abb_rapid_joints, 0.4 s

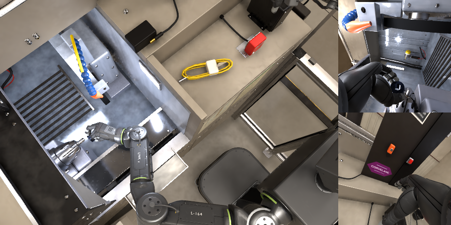R joints 164 19 -129 69 -63 80 -120, 520 -152 744, 22 8 -97, 90 -40 17, 81, tips 13 -10 103, 18 89 104, 3 89 105, -11 90 102, -24 88 86. L joints 94 49 -125 85 6 -72 83, 656 450 270, 29 75 -60, -84 -10 -53, 27, tips 12 -17 104, 19 -57 105, 4 -57 104, -9 -35 47, -18 -35 43. Torso joints 844. Camera 329 327 1317, 19 -15 -97, -65 -76 -1
T_ROB_R: MoveAbsJ [163.5,19.1,-129.3,69.4,-63.0,80.5,-119.7], vmax, fine, tool0;
T_ROB_R: g_MoveTo 80.6;
T_ROB_R: Set_thumb [12.6,-10.3,103.3];
T_ROB_R: Set_index [17.7,89.0,104.3];
T_ROB_R: Set_middle [3.3,89.5,105.3];
T_ROB_R: Set_ring [-10.5,89.9,102.2];
T_ROB_R: Set_little [-23.7,87.8,85.8];
T_ROB_L: MoveAbsJ [94.1,49.5,-125.0,84.9,5.9,-72.1,82.8], vmax, fine, tool0;
T_ROB_L: g_MoveTo 26.9;
T_ROB_L: Set_thumb [11.9,-17.2,104.3];
T_ROB_L: Set_index [19.3,-56.6,104.9];
T_ROB_L: Set_middle [4.1,-57.0,104.4];
T_ROB_L: Set_ring [-8.7,-34.9,47.2];
T_ROB_L: Set_little [-18.3,-34.8,43.2];
Set_torso [844.5];

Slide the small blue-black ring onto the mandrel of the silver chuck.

T_ROB_R: MoveAbsJ [163.6,19.2,-129.3,69.6,-63.0,80.4,-119.6], vmax, fine, tool0;
T_ROB_L: MoveAbsJ [91.8,48.3,-122.9,82.9,3.4,-70.8,76.6], vmax, fine, tool0;
T_ROB_L: g_MoveTo 12.1;
T_ROB_L: Set_thumb [15.3,-47.9,93.7];
T_ROB_L: Set_index [17.7,-41.4,100.0];
T_ROB_L: Set_middle [5.2,-43.0,99.4];
T_ROB_L: Set_ring [-8.7,-35.9,47.2];
T_ROB_L: Set_little [-17.9,-34.9,43.3];
